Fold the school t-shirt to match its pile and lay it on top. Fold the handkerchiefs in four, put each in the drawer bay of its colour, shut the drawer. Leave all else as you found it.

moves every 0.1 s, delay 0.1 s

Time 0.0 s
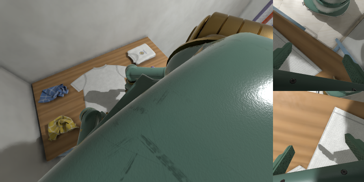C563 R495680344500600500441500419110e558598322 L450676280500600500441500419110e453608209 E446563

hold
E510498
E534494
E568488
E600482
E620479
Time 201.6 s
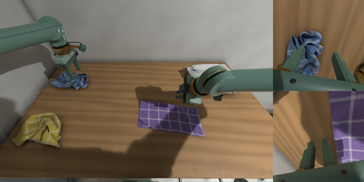C550 R551606334484588544485542410016e620531280 L421598360500600500491500400060e397533293 E500550

hold
L501499500
hold
hold
L500500500
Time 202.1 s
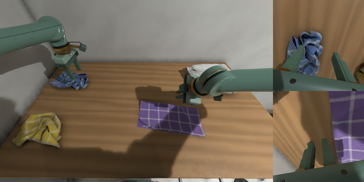C550 R551606334484588544485542410016e620531280 L421598360500600500491500400060e397533293 E500550

hold
L501500499501501501460
L502499498502504502500
L503499497502507503500
L503500496503509505500
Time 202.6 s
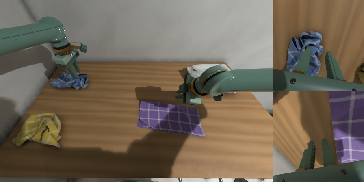C550 R551606334484588544485542410016e620531280 L422598360498600502487501401020e397533293 E500550

L504501496503511506500
L505502496504514507500
L505502497504515508500
L505503497505515508500
L505503498505516508500
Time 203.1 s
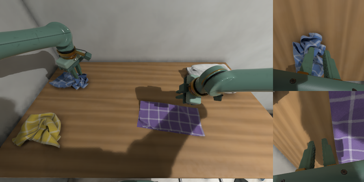C550 R551606334484588544485542410016e620531280 L424599358487599510464505407020e395533292 E500550

L505504498505516508500
L505505499504516508500
L504505499504516508500
L503505500505516508500e498501499
L503505500505516508500e497502498
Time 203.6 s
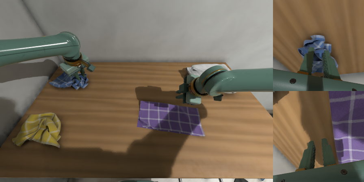C550 R551606334484588544485542410016e620531280 L426602358477594524437505422020e394534291 E500550

L503505501505516508500e497504498
L503506501505516508500e497504498
L502506502505516508500
L501506503506516507500
L501507503506516506500
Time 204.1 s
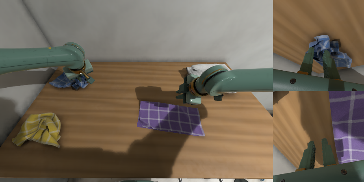C550 R551606334484588544485542410016e620531280 L427605359473588540417500444020e392535290 E500550

L501508504506515506500
L501509505505514506500
L500509505505513505500
L500507504504511504500
L500505502503509503500
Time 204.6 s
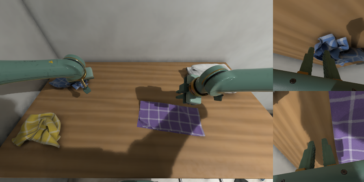C550 R551606334484588544485542410016e620531280 L428609362477581554406495468020e390540287 E500550

L500503501502506502500
hold
hold
L500500500501500500500
hold
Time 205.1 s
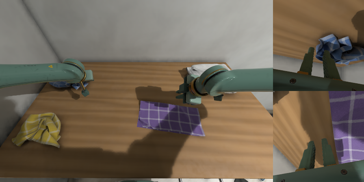C550 R551606334484588544485542410016e620531280 L428610362479579558404493474020e388541286 E500550

hold
L500499499
L499501500
L498504503
L497508505
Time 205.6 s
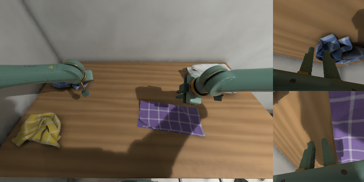C550 R551606334484588544485542410016e620531280 L427611363479578558404493474020e388542286 E500550

L496509507
L497510507
L497511507
L497511507
L497508506
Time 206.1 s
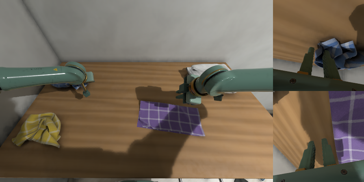C550 R551606334484588544485542410016e620531280 L426617367479579558404493474020e390545288 E500550

L499506504
hold
hold
hold
L499501503
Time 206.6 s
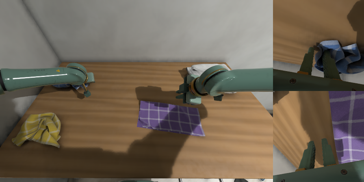C550 R551606334484588544485542410016e620531280 L425619368479579558404493474020e391546288 E500550

L498502506
L498501505
hold
hold
hold
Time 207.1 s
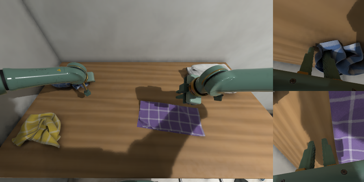C550 R551606334484588544485542410016e620531280 L425620370479579558404493474020e392547289 E500550

L500500500500500500480
hold
hold
hold
hold
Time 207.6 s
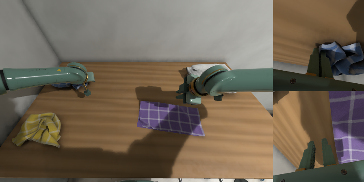C550 R551606334484588544485542410016e620531280 L425620370479579558404493474002e392547289 E500550

hold
L500494499498502499500e498493499
L499489498497504498500e495489497
L499485498496505498500
L499483497495506498500
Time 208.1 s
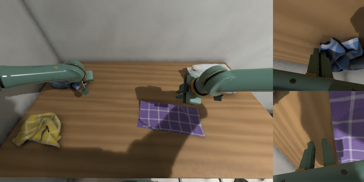C550 R551606334484588544485542410016e620531280 L424617370482581557403494478002e391545289 E500550

L500480497494508497500
L500478497493509496500
L500477498492509496500
L500476499492510497500
L501476499493512499500
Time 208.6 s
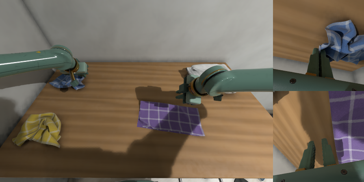C550 R551606334484588544485542410016e620531280 L424607369495588548400498494002e387539286 E500550

L501475498495514501500
L503475498498515503500
L506475498499516505500
L509476498499517506500
L511478497499517505500e503488502
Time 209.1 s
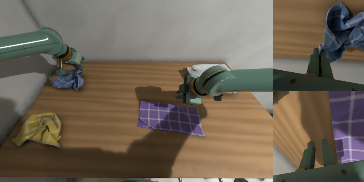C550 R551606334484588544485542410016e620531280 L426594368503590543402494521002e386533284 E500550

L512478496499518505500
L513479496498518506500
L514479496498517506500
L514479496499517505500
L515480495499518505500
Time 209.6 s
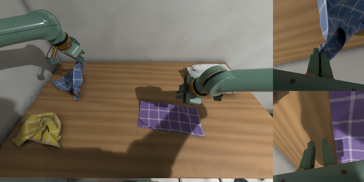C550 R551606334484588544485542410016e620531280 L433582367507592539415485551002e388528285 E500550

L516480495499518505500
L516481495499517506500
L515482495499517506500
L515481495499517505500
L515481494499517505500
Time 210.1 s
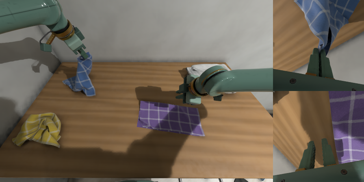C550 R551606334484588544485542410016e620531280 L441572364510593534438479576002e391524287 E500550

L514481494499517506500
L513480494499518506500
L513481494500518506500
L513482495501517506500
L513482495501517506500
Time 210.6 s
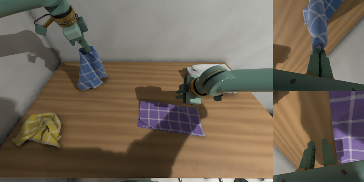C550 R551606334484588544485542410016e620531280 L449562361510595530468474591002e396519290 E500550

L512482494501517506500
L512482494501517506500
L512482495500517506500e511489504
L512483496500517506500e512489503
L513483495501517506500e511490503
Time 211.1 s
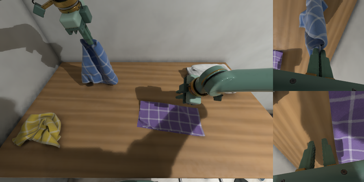C550 R551606334484588544485542410016e620531280 L455553359509596528501472596002e401515292 E500550

L513483495501517506500
L513483494501517506500
L513484495501517506500
L513484495501516506500
L513484495501516506500
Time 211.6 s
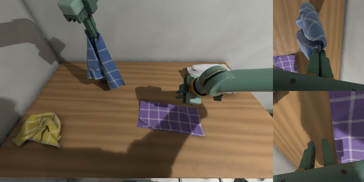C550 R551606334484588544485542410016e620531280 L462545357507596527534472590002e407510293 E500550

L512485495501515505500
L511487495501514505500
L510488495501513505500
L510489495501513504500
L509490496501512504500
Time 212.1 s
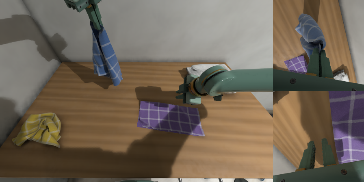C550 R551606334484588544485542410016e620531280 L468538354505596527559475577002e412507294 E500550

L508492496500510504500
L508492496500508503500
L507493497501507502500
L505494497501506502500
L502497498
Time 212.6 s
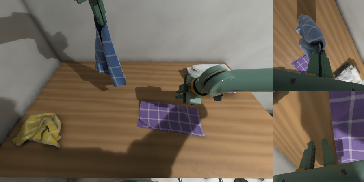C550 R551606334484588544485542410016e620531280 L473534353504596528572478566002e416505295 E500550

hold
hold
hold
hold
hold
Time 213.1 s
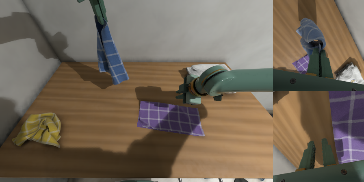C550 R551606334484588544485542410016e620531280 L473533353503596528573479565002e417505295 E500550

hold
hold
L500499499500501500500
B492499504
B478498510
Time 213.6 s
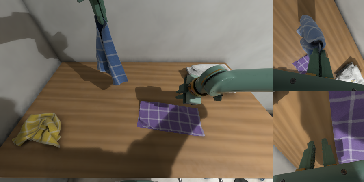C550 R551606334484588544485542410016e620531280 L473533352504596527574479564002e417505295 E500550

B463496515
B452494520
B445493523
B444493524
B448493522
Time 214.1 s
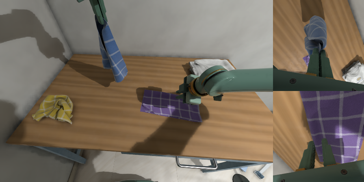C550 R551606334484588544485542410016e620531282 L473533352504596528574479564002e417505299 E500550

B457495518
B470497512
B485498506
hold
hold
